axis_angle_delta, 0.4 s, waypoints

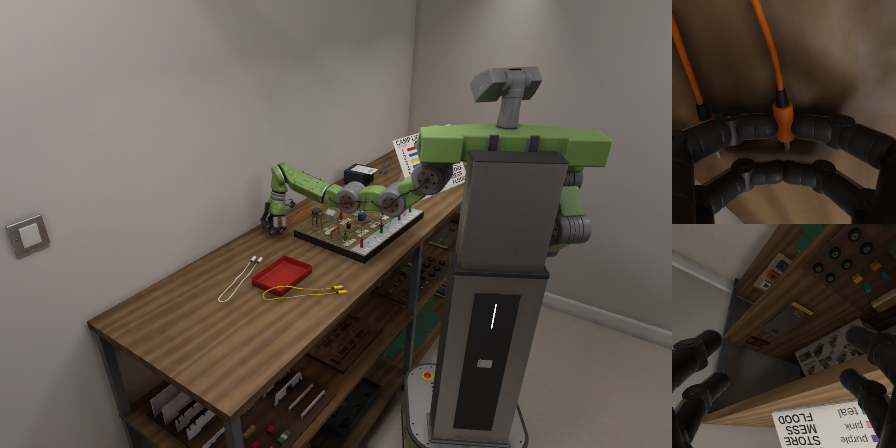R 500 -116 31, 56 10 -82, -17 98 0, 90, tips 18 -53 146, 18 53 147, -18 52 147, -18 -53 147. L 267 797 1, -17 19 -97, -73 -68 0, 7, tips 18 11 129, 18 -11 128, -18 -5 129, -18 5 128. Base. Camera -1374 388 921, 88 8 -47, 9 -100 0

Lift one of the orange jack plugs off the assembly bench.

right position: 0.0 0.0 0.0; gripper: 9.0; thumb: 0.0 -0.1 0.0; index: 0.0 0.0 0.0; middle: 0.0 -0.1 0.0; ring: 0.0 0.0 0.0
left position: 0.0 0.0 1.2; rotation: 0.44 0.86 0.26 0.3; gripper: 0.0; thumb: 0.0 -0.3 -0.1; index: 0.0 0.5 -0.1; middle: 0.0 0.4 -0.2; ring: 0.0 -0.4 -0.2
base: 0.0 0.0 0.0
